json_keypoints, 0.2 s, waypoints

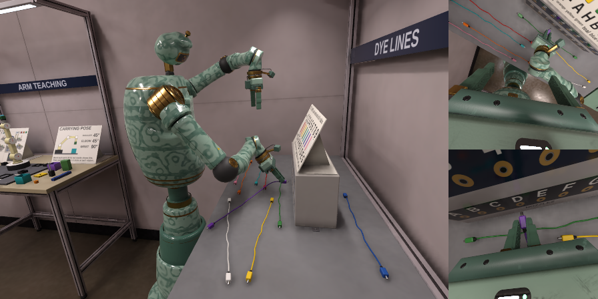R 496 -110 70, 58 -19 -79, -31 -95 0, 13. L 412 0 404, 0 0 -100, 0 -100 0, 110. Base. Camera 182 -1105 528, 6 96 -28, 99 -8 -8
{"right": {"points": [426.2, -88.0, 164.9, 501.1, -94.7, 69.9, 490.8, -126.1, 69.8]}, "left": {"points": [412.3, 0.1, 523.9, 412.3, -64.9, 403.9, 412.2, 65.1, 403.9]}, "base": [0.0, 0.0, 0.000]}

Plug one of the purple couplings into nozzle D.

{"right": {"points": [431.7, -90.8, 165.4, 504.6, -103.6, 70.4, 498.5, -122.6, 70.3]}, "left": {"points": [412.2, 0.1, 523.9, 412.2, -64.9, 403.9, 412.1, 65.1, 403.9]}}
